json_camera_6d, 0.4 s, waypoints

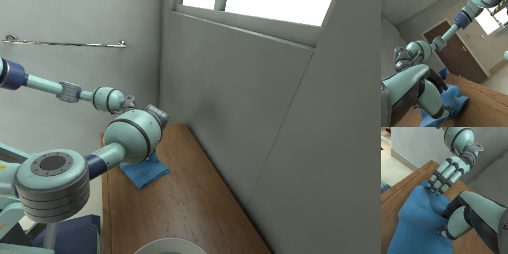R -168 109 746, -5 92 39, -38 -38 84, 10, tips 15 32 125, 21 57 126, 4 57 125, -13 50 121. L -267 75 788, 3 99 -10, -22 10 97, 39, tips 15 -20 125, 21 -74 126, 4 -74 126, -13 -74 122. Camera 548, 11 -84 -53
{"right": {"position": [-0.168, 0.109, 0.746], "rotation": [-0.923, 0.110, -0.368, -0.381, -0.381, 0.842], "gripper": 0.010, "thumb": [0.015, 0.032, 0.125], "index": [0.021, 0.057, 0.126], "middle": [0.004, 0.057, 0.125], "ring": [-0.013, 0.050, 0.121]}, "left": {"position": [-0.267, 0.075, 0.788], "rotation": [-0.975, 0.008, -0.224, -0.222, 0.104, 0.969], "gripper": 0.039, "thumb": [0.015, -0.020, 0.125], "index": [0.021, -0.074, 0.126], "middle": [0.004, -0.074, 0.126], "ring": [-0.013, -0.074, 0.122]}}

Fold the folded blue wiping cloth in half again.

{"right": {"position": [-0.168, 0.109, 0.746], "rotation": [-0.923, 0.106, -0.369, -0.381, -0.384, 0.841], "gripper": 0.000, "thumb": [0.015, 0.037, 0.124], "index": [0.021, 0.055, 0.125], "middle": [0.004, 0.056, 0.125], "ring": [-0.013, 0.051, 0.121]}, "left": {"position": [-0.267, 0.077, 0.788], "rotation": [-0.974, 0.012, -0.228, -0.225, 0.110, 0.968], "gripper": 0.045, "thumb": [0.015, -0.013, 0.125], "index": [0.021, -0.073, 0.126], "middle": [0.004, -0.074, 0.126], "ring": [-0.013, -0.074, 0.122]}}
